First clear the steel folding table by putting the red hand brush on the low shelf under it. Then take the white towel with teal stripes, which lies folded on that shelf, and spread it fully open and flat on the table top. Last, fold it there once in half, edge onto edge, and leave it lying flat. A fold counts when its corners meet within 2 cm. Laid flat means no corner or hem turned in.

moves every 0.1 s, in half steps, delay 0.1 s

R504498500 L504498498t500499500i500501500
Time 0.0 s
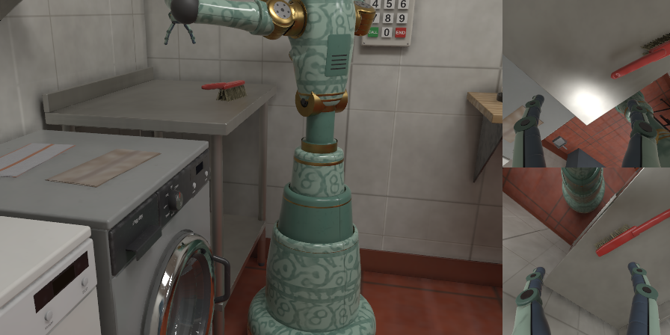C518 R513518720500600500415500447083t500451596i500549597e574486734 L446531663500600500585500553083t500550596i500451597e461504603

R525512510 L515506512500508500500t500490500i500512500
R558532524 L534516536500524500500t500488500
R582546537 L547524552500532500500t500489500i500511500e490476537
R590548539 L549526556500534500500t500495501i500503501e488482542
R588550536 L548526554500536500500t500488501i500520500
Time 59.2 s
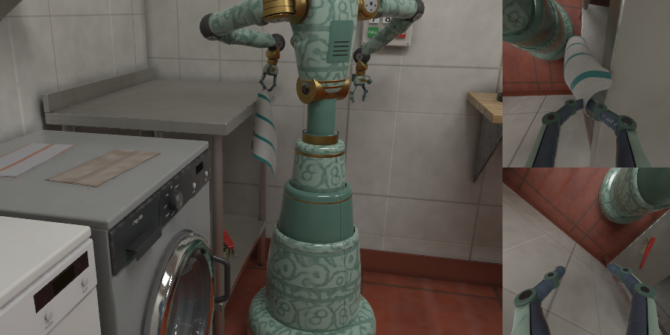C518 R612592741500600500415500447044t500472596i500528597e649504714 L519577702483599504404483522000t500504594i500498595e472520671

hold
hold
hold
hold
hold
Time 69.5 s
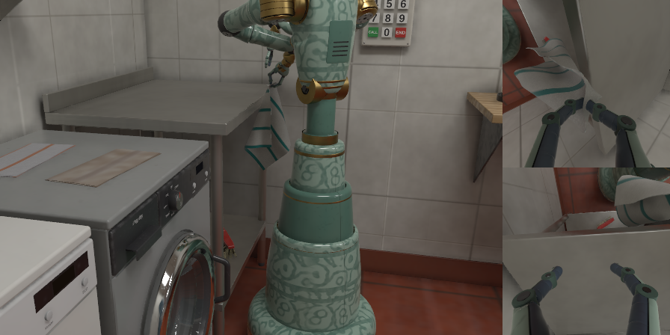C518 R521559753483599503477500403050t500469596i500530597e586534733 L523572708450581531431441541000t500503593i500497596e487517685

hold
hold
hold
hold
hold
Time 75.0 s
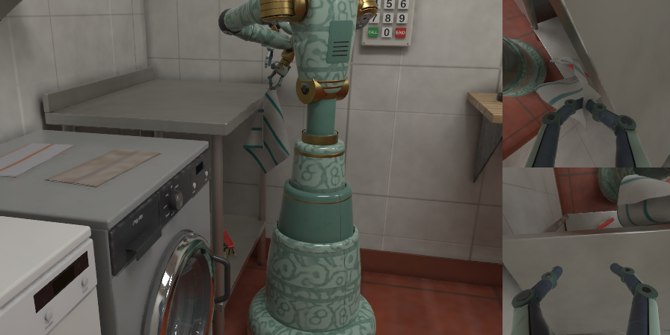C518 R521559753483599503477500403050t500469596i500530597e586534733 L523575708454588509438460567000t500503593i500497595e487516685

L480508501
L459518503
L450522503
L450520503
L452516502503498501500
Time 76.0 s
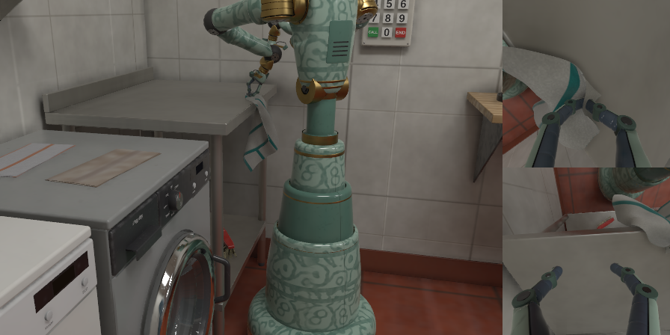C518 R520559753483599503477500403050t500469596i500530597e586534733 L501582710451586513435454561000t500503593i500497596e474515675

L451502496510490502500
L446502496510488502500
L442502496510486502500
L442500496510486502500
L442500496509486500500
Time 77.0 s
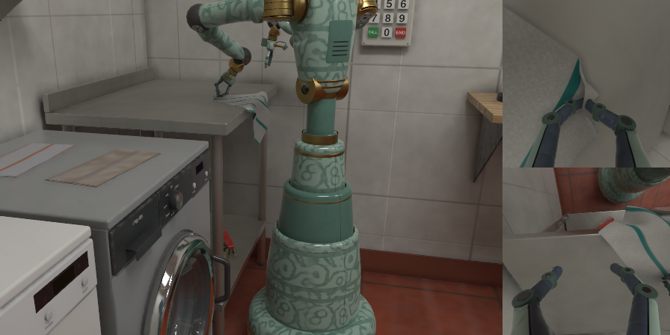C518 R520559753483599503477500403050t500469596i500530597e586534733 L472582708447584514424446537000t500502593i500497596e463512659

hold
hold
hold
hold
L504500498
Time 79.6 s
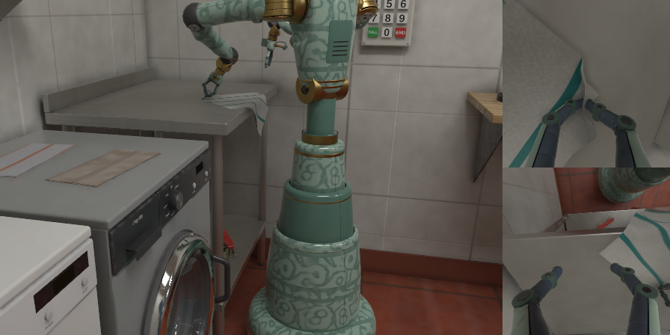C518 R520559753483599503477500403050t500469596i500530597e586534733 L458582709449585514420447530000t500502593i500497596e460511654

L428498504503492494500
L428498501503492494500
L428498501503492492500
L429498503500494491500
L430498500498494492500
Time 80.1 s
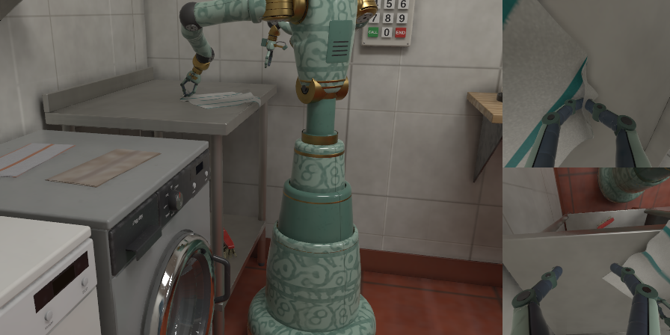C518 R520559752483599503477500403050t500469596i500530597e586534733 L436583711455589512414454523000t500503593i500497596e459511651

L430498500498494492500
L430496500499496489500
L430496500499496489500
L435498500497496490500
L462498500
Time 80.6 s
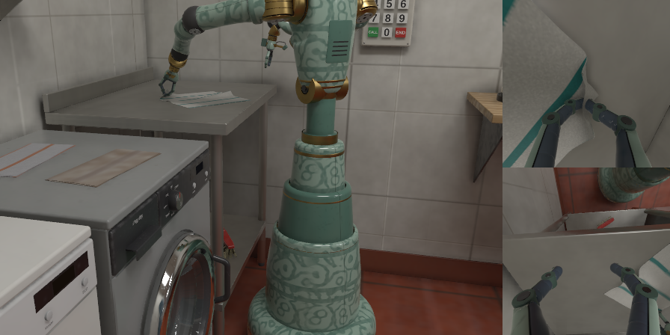C518 R520559752483599503477500403050t500469596i500530597e586534733 L419583711463592509410462521000t500503593i500497595e462515656

hold
L501496497
hold
hold
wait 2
L505496497
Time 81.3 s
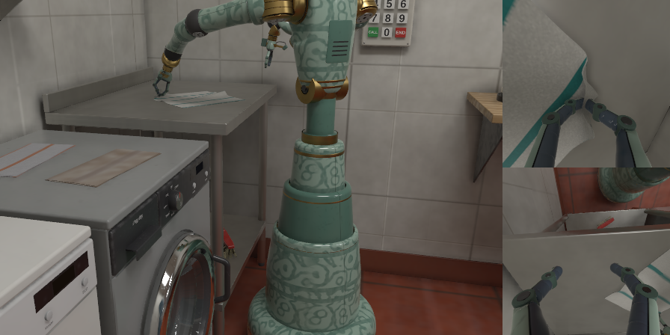C518 R520559753483599503477500403050t500469596i500530597e586534733 L417583711463593508410462521000t500503593i500497595e463516657

hold
hold
hold
L501496497t500485490i500526477
L497496499t500501499i500509493
L496496500t500520503i500483501
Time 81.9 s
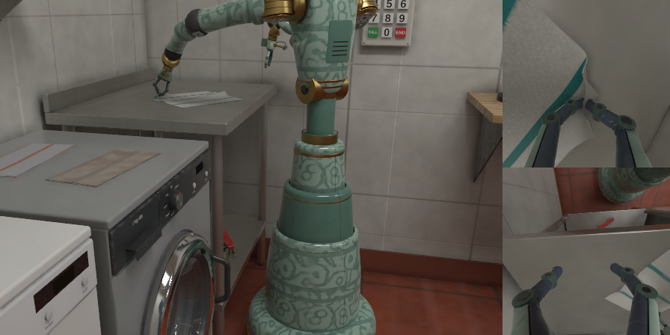C518 R520559752483599503477500403050t500469596i500530597e586534733 L417582711463593508410462521000t500503593i500497596e463516658

L496496500t500527503i500474501
L495496498t500527503i500472501
L495496498t500513500i500482500
L495498498t500504500i500489500
L495498498t500499500i500490500
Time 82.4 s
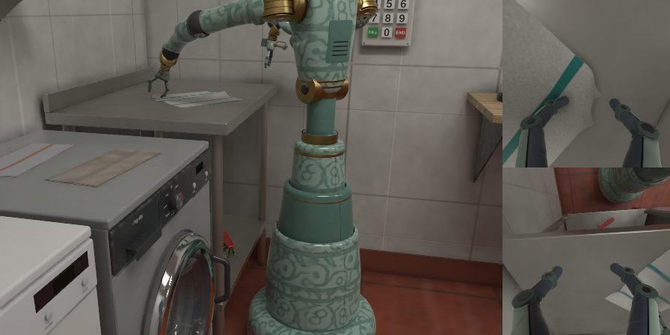C518 R520559752483599503477500403050t500469596i500530597e586534733 L414582712463593508410462521046t500532596i500475596e465517660

L496500500i500491500
L496496500i500492500
L501474497i500493500
L504450495
L507442492500500500500i500501501
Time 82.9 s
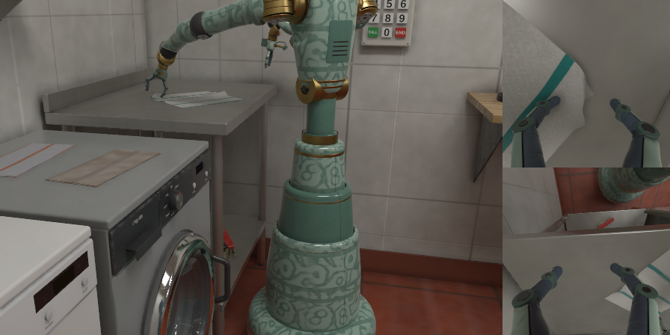C518 R520559753483599503478500403050t500469596i500530597e586534733 L413578712463593508410463521054t500531596i500466596e464515659

L509450491499502498500i500504501e487464484
L512458489498508496500
L514464484497512495500i500503500
L518468477495518494500
L519472472493524490500
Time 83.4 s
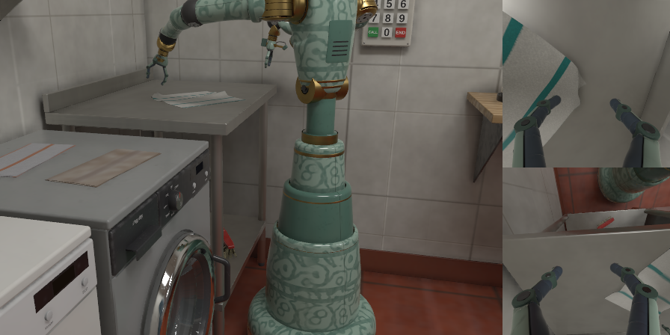C518 R520559753483599503477500403050t500469596i500530597e586534733 L415567709467594509410466527051t500531597i500469597e459506652

L521476467492530488500
L524480463491532487500
L525482462490534485500
L525484460490536485500
L524486463491534487500
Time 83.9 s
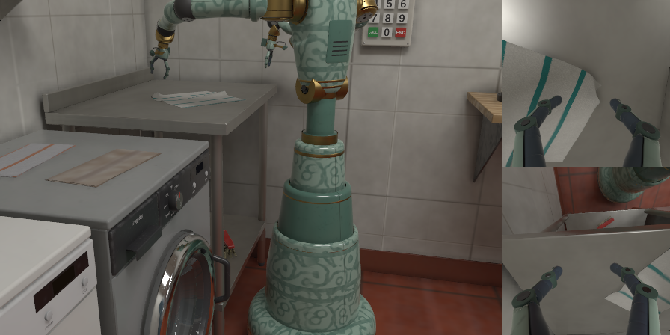C518 R520559752483599503477500403050t500469596i500530597e586534733 L420562700481598509419479555050t500531597i500469597e456503640

L522488464491532487500
L523488466489532488500
L523488466489532488500
L523490466491532487500
L521490467491530487500
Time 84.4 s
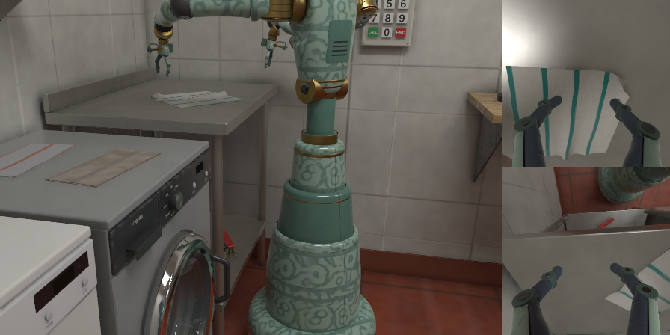C518 R520559752483599503477500403050t500469596i500530597e586534733 L426559691495600503438494578050t500531597i500469597e455502633

L516492478494518492500
hold
hold
L502498499
R501498497500498500500t500501500i500499500 L500496500502498499500t500496500i500506500
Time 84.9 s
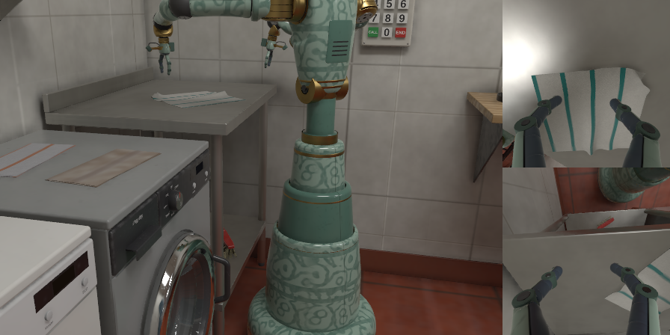C518 R520559752483599503477500403050t500469596i500530597e586534733 L428558688500600500447500585050t500531597i500469597e455502631

R487492489500490500500t500506500i500490500 L498492510505486497500t500499500i500504500
R471488479500482500500t500501500i500499500 L493488522508474498500t500490499i500518497e502492521
R462486475500478500500t500508499i500488498 L490486525510468497500t500497500i500505500
R462484475501478502500t500499500i500503500 L489484526511466494500t500496500i500504500
R462484475501478502500t500498500 L490484525511468494500t500495499i500506499
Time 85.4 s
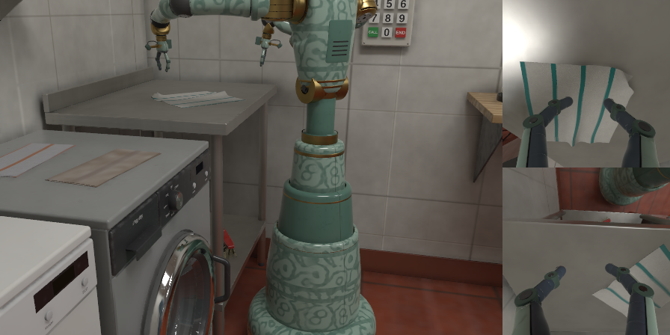C518 R512556748483599501492500400036t500475596i500522596e579532733 L425556693503600508429497571033t500524596i500480596e455501635

R462484475500476500500 L492484524511468494500t500485496i500521493
R462484475500476500500 L492484524511466494500t500496499i500506499
R462484475500478500500 L490484525511466494500t500502501i500493502
R464484474500478500500 L490484525512468496500
R464484474500478500500 L491484527512468496500
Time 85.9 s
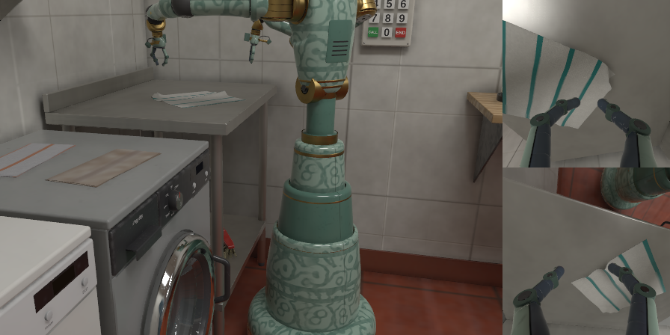C518 R501552741484599498514500401046t500471596i500528597e569528731 L422552700504598519411495545025t500519596i500484596e456501640

R462484475501478502500 L492484524511468494500
R459484474501476502500 L492484524511468494500
R455482469500472500500 L490486525512466496500
R448480464500470500500 L490486525512466496500
R442478462500468500500 L492484524511468494500
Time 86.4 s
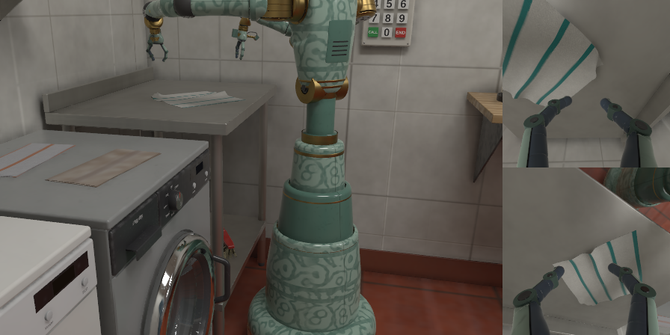C518 R489548733485599494537500407046t500471596i500528597e556522726 L418549708501596529401496516029t500520596i500480597e457501644

R442476462500466500500 L492484524511468494500
R442476462498466501500 L493484526511468494500
R448478464499468503500 L494484523510470497500
R470486477501480502500 L498490514506480499500
hold
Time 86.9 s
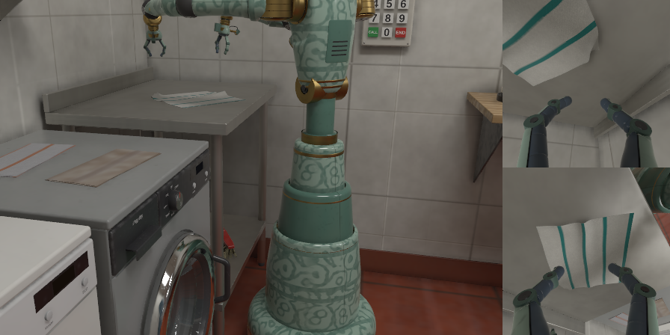C518 R474543725487599489561500421046t500471596i500528597e542511716 L415545714496593537401500489029t500520596i500480597e458501649

hold
R506498499
hold
hold
hold
R508496498
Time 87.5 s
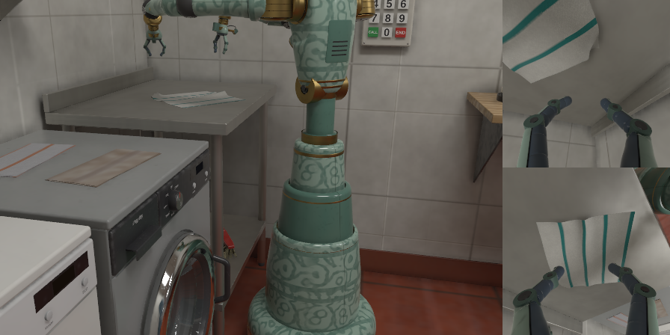C518 R474543725487599490561500421046t500471596i500528597e541511716 L415545714496593537401500489029t500520596i500480597e458501649

hold
hold
hold
R505502497 L505500497
R505514497e495516494 L505512497e502526508
R505528497e493534495 L505526497e502552508
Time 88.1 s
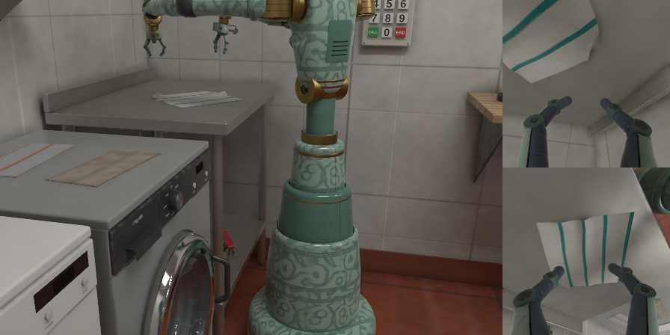C518 R474544725487599490561500421046t500471596i500528597e542513716 L415546714496593537401500489029t500520596i500480597e458503649

R505542497e493546495 L504542498e502566508
R504542500500500500500e494544497 L504542498e502562508
R506542499e495542498 L506540499e502558508
R505534497e495536498 L506532499500500500500e502550508
R505532497e495536498 L506532499e500546509
